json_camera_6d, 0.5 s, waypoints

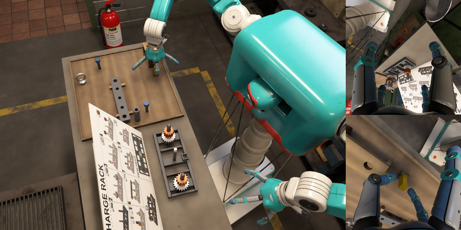R -76 -210 1243, -4 53 85, 20 83 -52, 37, tips 0 -28 123, 96 0 108, 0 22 123, -96 0 108. L 235 238 824, -38 31 87, 18 95 -25, 126, tips 0 73 123, 73 0 123, 0 -73 123, -73 0 123. Camera 1005, 3 -53 -85
{"right": {"position": [-0.076, -0.210, 1.243], "rotation": [0.980, -0.147, 0.137, 0.197, 0.834, -0.516], "gripper": 0.037, "thumb": [0.000, -0.028, 0.123], "index": [0.096, 0.000, 0.108], "middle": [0.000, 0.022, 0.123], "ring": [-0.096, 0.000, 0.108]}, "left": {"position": [0.235, 0.238, 0.824], "rotation": [0.908, -0.067, 0.414, 0.185, 0.950, -0.253], "gripper": 0.126, "thumb": [0.000, 0.073, 0.123], "index": [0.073, 0.000, 0.123], "middle": [0.000, -0.073, 0.123], "ring": [-0.073, 0.000, 0.123]}}

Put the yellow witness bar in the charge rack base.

{"right": {"position": [-0.077, -0.209, 1.246], "rotation": [0.979, -0.151, 0.139, 0.202, 0.833, -0.516], "gripper": 0.030, "thumb": [0.000, -0.022, 0.123], "index": [0.097, 0.000, 0.108], "middle": [0.000, 0.022, 0.123], "ring": [-0.096, 0.000, 0.109]}, "left": {"position": [0.235, 0.238, 0.823], "rotation": [0.908, -0.067, 0.414, 0.185, 0.950, -0.253], "gripper": 0.126, "thumb": [0.000, 0.073, 0.123], "index": [0.073, 0.000, 0.123], "middle": [0.000, -0.073, 0.123], "ring": [-0.073, 0.000, 0.123]}}
